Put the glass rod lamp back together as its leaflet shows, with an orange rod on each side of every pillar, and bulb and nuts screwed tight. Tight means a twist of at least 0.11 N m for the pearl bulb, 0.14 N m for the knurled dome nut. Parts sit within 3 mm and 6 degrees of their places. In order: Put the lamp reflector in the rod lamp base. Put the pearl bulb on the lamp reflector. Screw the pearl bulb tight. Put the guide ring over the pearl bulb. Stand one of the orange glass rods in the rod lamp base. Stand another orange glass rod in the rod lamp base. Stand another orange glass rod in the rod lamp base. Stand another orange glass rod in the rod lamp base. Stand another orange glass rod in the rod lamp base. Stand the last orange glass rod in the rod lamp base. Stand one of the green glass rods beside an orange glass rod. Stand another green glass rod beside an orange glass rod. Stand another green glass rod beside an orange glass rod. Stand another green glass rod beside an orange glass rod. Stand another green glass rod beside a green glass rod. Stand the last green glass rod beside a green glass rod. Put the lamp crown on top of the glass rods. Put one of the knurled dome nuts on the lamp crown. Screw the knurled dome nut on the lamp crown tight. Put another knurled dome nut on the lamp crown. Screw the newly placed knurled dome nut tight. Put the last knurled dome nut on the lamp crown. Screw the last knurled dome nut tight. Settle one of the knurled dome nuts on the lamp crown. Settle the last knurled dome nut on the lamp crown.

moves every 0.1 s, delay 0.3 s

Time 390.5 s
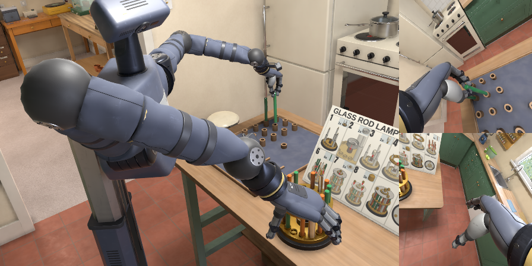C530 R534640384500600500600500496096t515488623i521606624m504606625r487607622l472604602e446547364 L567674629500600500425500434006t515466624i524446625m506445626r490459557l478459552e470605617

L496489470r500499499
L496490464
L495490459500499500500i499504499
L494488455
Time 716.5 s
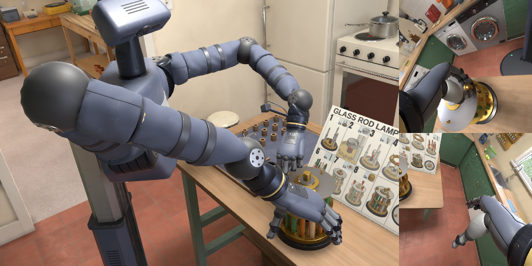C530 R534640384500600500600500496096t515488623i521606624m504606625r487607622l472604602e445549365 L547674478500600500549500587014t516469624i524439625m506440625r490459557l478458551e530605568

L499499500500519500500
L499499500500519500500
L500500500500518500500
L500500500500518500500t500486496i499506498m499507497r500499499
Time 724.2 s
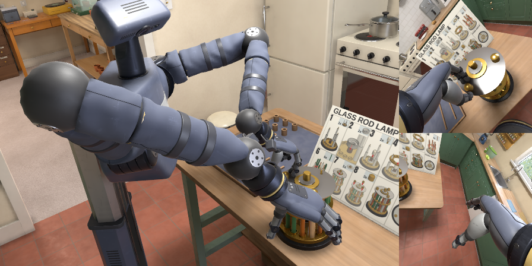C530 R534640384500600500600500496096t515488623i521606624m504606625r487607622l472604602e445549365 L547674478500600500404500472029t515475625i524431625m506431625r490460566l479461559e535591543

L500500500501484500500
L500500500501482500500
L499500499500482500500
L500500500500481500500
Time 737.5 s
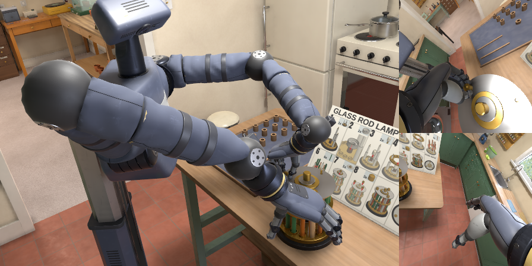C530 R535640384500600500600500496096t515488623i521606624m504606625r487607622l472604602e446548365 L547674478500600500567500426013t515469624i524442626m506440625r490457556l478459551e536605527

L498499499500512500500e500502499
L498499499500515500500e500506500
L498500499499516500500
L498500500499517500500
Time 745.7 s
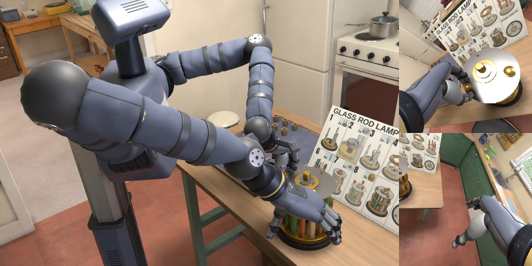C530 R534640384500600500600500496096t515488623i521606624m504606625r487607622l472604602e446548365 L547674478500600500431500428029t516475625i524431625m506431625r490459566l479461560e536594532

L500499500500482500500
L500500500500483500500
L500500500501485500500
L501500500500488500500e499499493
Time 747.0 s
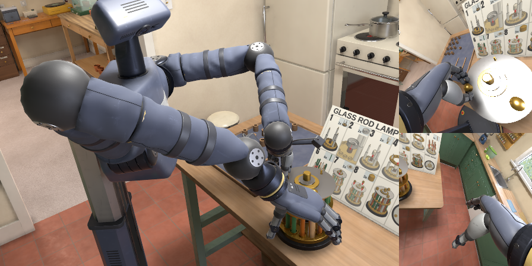C530 R534640384500600500600500496096t515488623i521606624m504606625r487607622l472604602e446548365 L547674478500600500475500403029t516475625i524431625m506431625r490459566l479461560e536598526

Lt500495500i500505500m500505500
Lt500495500i500505500m500505500
Lt500500499i500505500m500505500
Lt500501500i500505500m500505500
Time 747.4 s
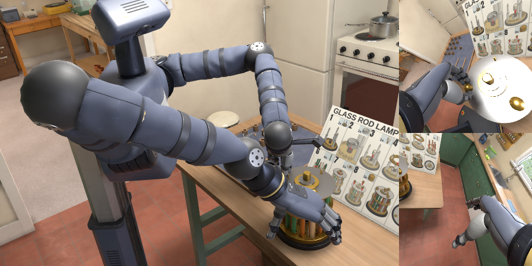C530 R534640384500600500600500496096t515488623i521606624m504606625r487607622l472604602e446548365 L547674478500600500475500403020t515471625i524436625m506436625r490459566l479461560e536598526

Lt500498500i500502500m500501500
Lt501487497i499504498m500504497r500500499l500500499
Lt502477493i498508497m500508496r500500497l500500497
Lt503472489i498511495m499512494
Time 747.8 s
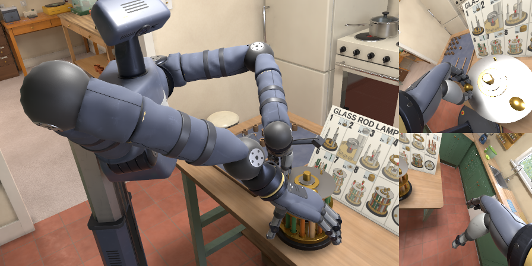C530 R534640384500600500600500496096t515488623i521606624m504606625r487607622l472604602e446548365 L547674478500600500475500403017t515472625i524440626m506439626r490459566l479461560e536598526

Li498512496r500500497
Lr500500497l500500498
L500499501t502478493i498510497m500510496l501499498
Lt502476491i498511496m500511495r500500497l501499498
Lt502475491i497512496r500500497l500499498
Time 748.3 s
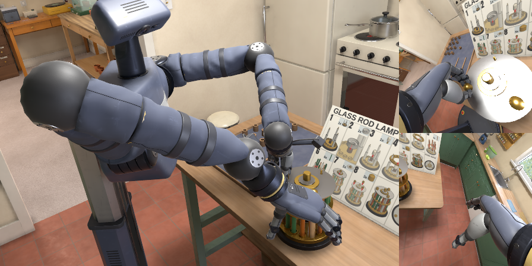C530 R534640384500600500600500496096t515488623i521606624m504606625r487607622l472604602e446548365 L547675478500600500475500403012t515468624i524441625m505440625r490459562l479460556e536598526

Lt501482494i498508497m500508497l500500498
L500499501500502500500t501480493i498509496m500509496r500499497l500500498
L500499501500504500500l500500498
L500499501500505500500
L500499501500505500500t501482494i498508498m500508497r499499499l500499499
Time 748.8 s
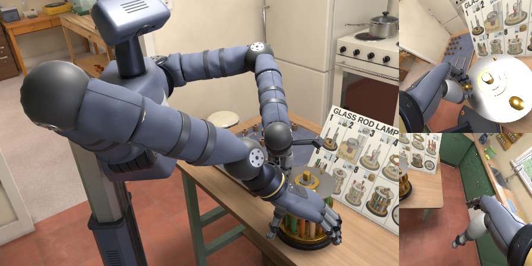C530 R534640384500600500600500496096t515488623i521606624m504606625r487607622l472604602e446548365 L547675478500600500474500403013t515468624i524441625m505440625r490460559l479460553e536598526

L500498501500504500500
Lt501481493i498509497r499499499l500499499
Lt501478492i498511496m500510495r500499499
Lt501476491i498512495m500511495
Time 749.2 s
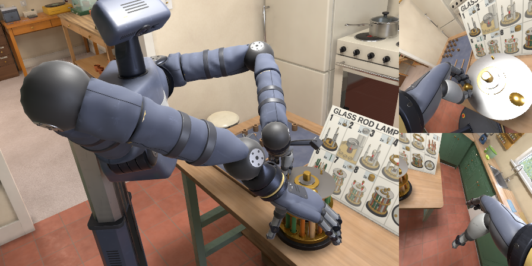C530 R534640384500600500600500496096t515488623i521606624m504606625r487607622l472604602e446548365 L547675478500600500468500405013t515468624i524440625m506440625r490458557l479459551e536597527

Lt502474490
Lm500511495
hold
hold
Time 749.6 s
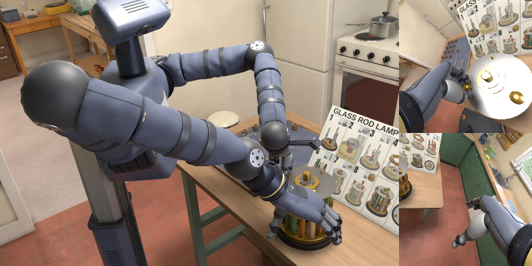C530 R534640384500600500600500496096t515488623i521606624m504606625r487607622l472604602e446548365 L547675478500600500467500406013t515468624i524441625m506440625r490457556l478458551e536597527

L500498501499502500500
L500498501499503500500
L500499501500504500500t501478492i498509497m500510496
L500499501500505500500t501480493i498508497m500508496
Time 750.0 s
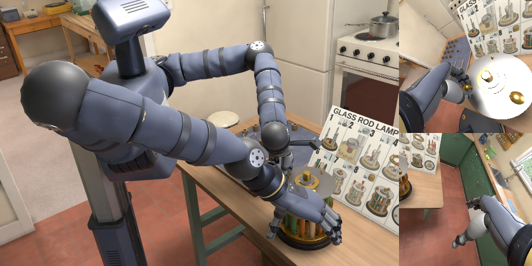C530 R534640384500600500600500496096t515488623i521606624m504606625r487607622l472604602e446548365 L547675478500600500466500406013t515468624i524441625m506440625r490457556l478458551e536597527

L500499501500504500500t501478492i498509497m499509496
L500499501500503500500t501477491i498510496m499510495
Lt501475491i498511496
Lt502474490m500511495
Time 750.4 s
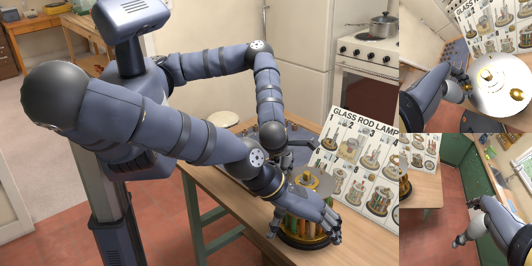C530 R534640384500600500600500496096t515488623i521606624m504606625r487607622l472604602e446548365 L547675478500600500460500408013t515469624i524441625m507440625r490457556l478458551e536596528

hold
hold
L500499501500502500500
L500499501500505500500
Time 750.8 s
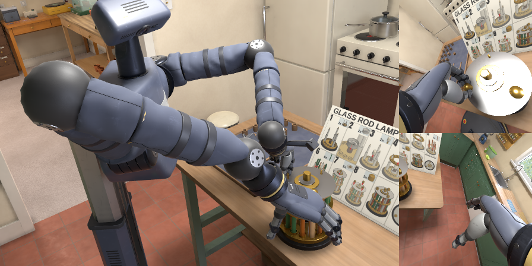C530 R534640384500600500600500496096t515488623i521606624m504606625r487607622l472604602e446548365 L547675478500600500459500409013t515468624i524441625m506440625r490457556l478458551e536596528

L500499501499507500500
L500499501499508500500
L500499501500511500500
L500498500500512500500
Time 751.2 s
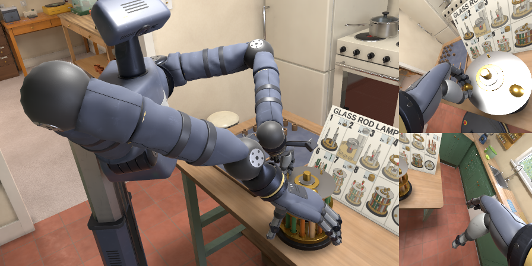C530 R534640384500600500600500496096t515488623i521606624m504606625r487607622l472604602e446548365 L547675478500600500454500411012t515468624i524441625m506440625r490457556l478458551e536596528

L500498500500511500500
L500498500500509500500t501478492i498509497m499509496
L500499501500507500500t500482494i498507498m500507497
L500499501499505500500
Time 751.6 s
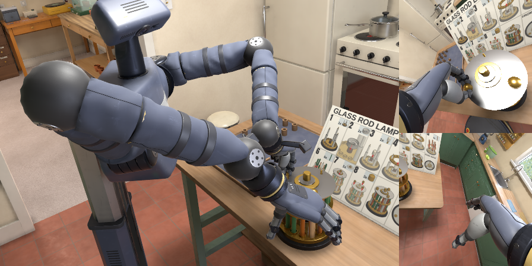C530 R534640384500600500600500496096t515488623i521606624m504606625r487607622l472604602e446548365 L547675478500600500441500419012t515468624i524441625m506440625r490457556l478458551e536594530

Lt501479493i498509497m500508497
Lt501478492m499509496
hold
Lt501475491i498511496m500510496
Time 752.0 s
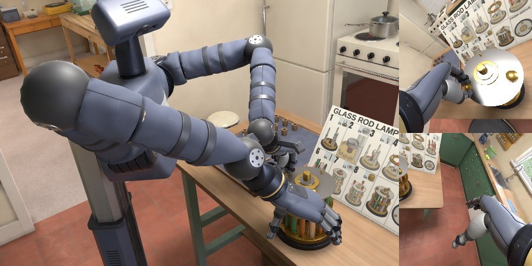C530 R534640384500600500600500496096t515488623i521606624m504606625r487607622l472604602e446548365 L547675478500600500434500425013t515469624i523441625m507440625r490457556l478458551e536593531

Lt502474490m500511495
hold
Lt501477491i498510496m499510495
Lt501474490i498511496m499511495
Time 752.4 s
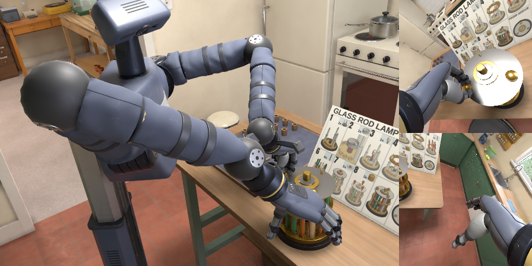C530 R534640384500600500600500496096t515488623i521606624m504606625r487607622l472604602e446548365 L547675478500600500434500425012t515468624i523441625m506440625r490457556l478458551e536593531

L499499501500502500500
L499499501500504500500
L499499502500507500500t502475490
L499498502500509500500
L499498501500511500500
L499498501500512500500
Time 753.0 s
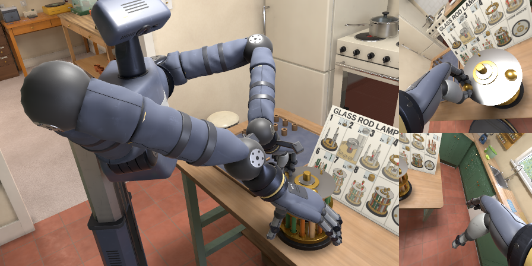C530 R534640384500600500600500496096t515488623i521606624m504606625r487607622l472604602e446548365 L547675478500600500431500428012t514468624i523442625m505440625r490457556l478458551e535593532

L499499501500511500500
L499499501500509501500
L500499502500507501500
L500499502499505500500
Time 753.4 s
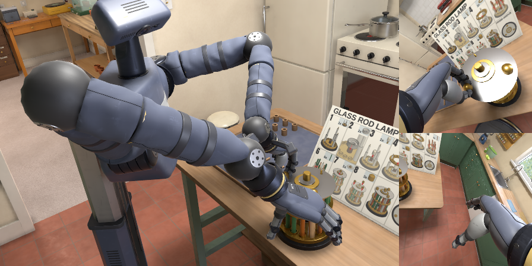C530 R534640384500600500600500496096t515488623i521606624m504606625r487607622l472604602e446548365 L547675478500600500421501439012t515468624i524441625m505440625r490457556l478458551e535591533

hold
hold
hold
L500499501500502501500
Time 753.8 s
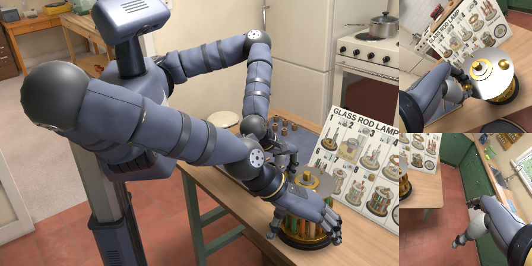C530 R534640384500600500600500496096t515488623i521606624m504606625r487607622l472604602e446548365 L547675478501600500415500448012t515468624i524441625m505441625r490457556l478458551e535590535

L500499501500505501500
L500499501500507500500
L500499501500509500500
L501499501500511500500
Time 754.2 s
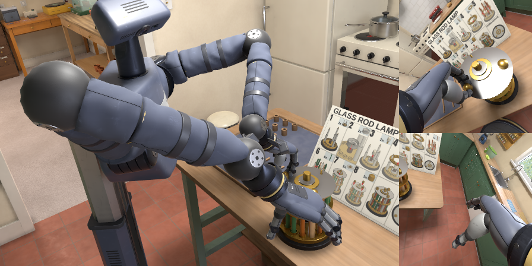C530 R534640384500600500600500496096t515488623i521606624m504606625r487607622l472604602e446548365 L547675478500600500413500451012t515468624i524441625m505441625r490457556l478458551e535590536

L501499501500513500500t500475490i498511495
L501499501500512500500
L501499501500510500500
L501498501500507500500
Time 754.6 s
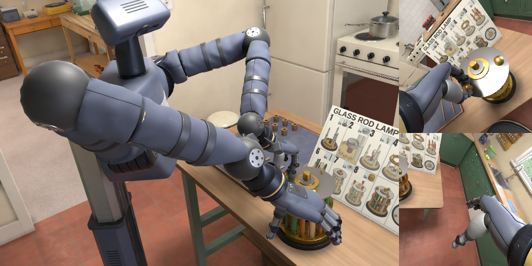C530 R534640384500600500600500496096t515488623i521606624m504606625r487607622l472604602e446548365 L547675478500600500406501465012t515468624i524442625m505441625r490457556l478458551e535589539

L501498501499505501500e500503510
hold
L501498501500501500500
hold
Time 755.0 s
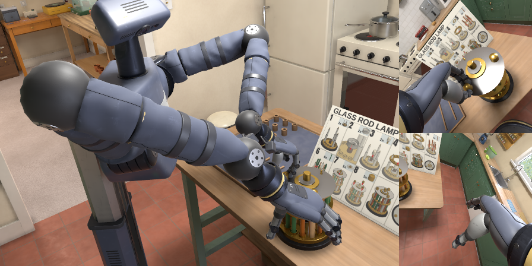C530 R534640384500600500600500496096t515488623i521606624m504606625r487607622l472604602e446548365 L547675478500600501403500475012t515468624i524442625m505441625r490457556l478458551e534588541

hold
L501498502499502500500
L500498502499504500500
L500498502500506500500
